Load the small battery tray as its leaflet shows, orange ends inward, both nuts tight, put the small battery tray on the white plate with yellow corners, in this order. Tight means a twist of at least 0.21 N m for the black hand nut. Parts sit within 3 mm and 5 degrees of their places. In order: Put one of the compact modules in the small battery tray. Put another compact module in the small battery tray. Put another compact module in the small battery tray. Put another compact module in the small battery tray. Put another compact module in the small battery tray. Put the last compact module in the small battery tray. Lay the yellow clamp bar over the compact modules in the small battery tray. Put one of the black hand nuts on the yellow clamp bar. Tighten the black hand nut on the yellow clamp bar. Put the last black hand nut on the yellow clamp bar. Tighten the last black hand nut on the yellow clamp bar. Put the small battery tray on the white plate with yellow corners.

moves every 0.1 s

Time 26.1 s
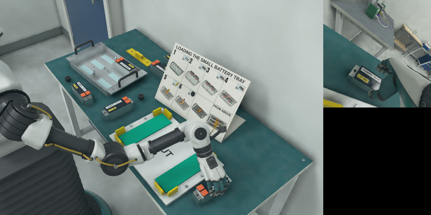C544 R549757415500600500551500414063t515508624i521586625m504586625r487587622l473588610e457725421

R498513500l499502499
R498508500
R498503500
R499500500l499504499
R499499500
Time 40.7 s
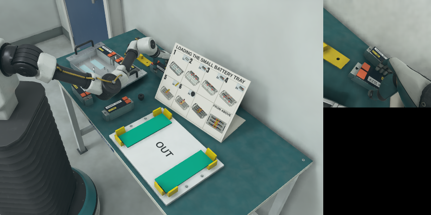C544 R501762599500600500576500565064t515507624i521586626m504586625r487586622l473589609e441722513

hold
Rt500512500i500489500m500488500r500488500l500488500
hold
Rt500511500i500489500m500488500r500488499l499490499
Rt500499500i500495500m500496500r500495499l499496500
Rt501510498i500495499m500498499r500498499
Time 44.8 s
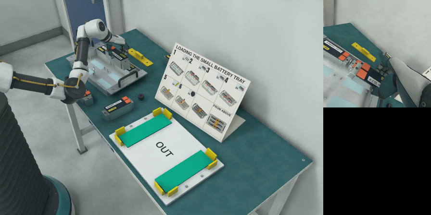C544 R444733591499600500574501567042t515518624i521575626m504575626r488576622l472571609e405718504

hold
hold
hold
hold
hold
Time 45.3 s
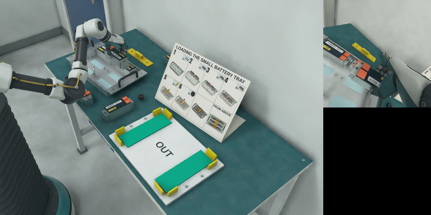C544 R443732591500600500574500567042t515518624i521575626m504575626r488576622l472571609e405719504

hold
R497496499
R492498501
R488502503500499499500
R488506504
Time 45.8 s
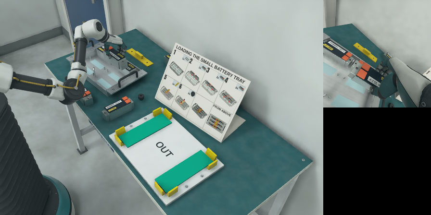C544 R441734592500600500574500567042t515518624i521575626m504575626r488576622l472571609e403720505

R490510503501499499500
R494512502
R496512500
R497510499
R498507499
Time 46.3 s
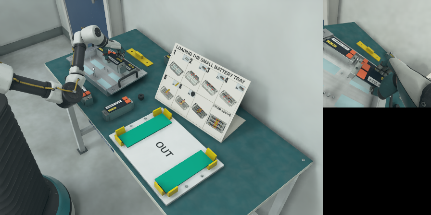C544 R439742593501600500574499568042t515518624i521575626m504575626r488576622l472571609e400725504

R498503499
R498500499t502531491m501489496r499496499
hold
hold
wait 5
R498499499500499500500
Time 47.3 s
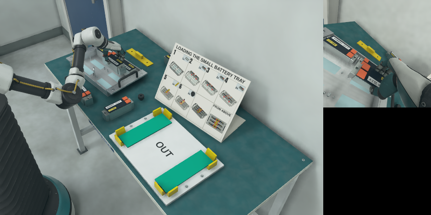C544 R438743593501600501573499568042t515518624i521575626m505575625r487575622l472571609e400725504

R498505499500498500500
R498514499
R499519499
R499520499
R499517499
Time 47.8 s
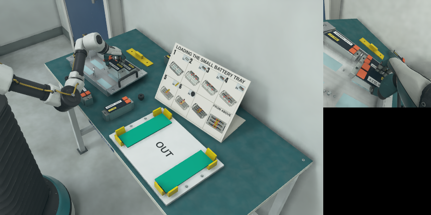C544 R438752593500600500572500569042t515518624i521575626m505575625r487575622l472571609e398728502

R498512499
R498508499
R499505499
R499504499
R499504499
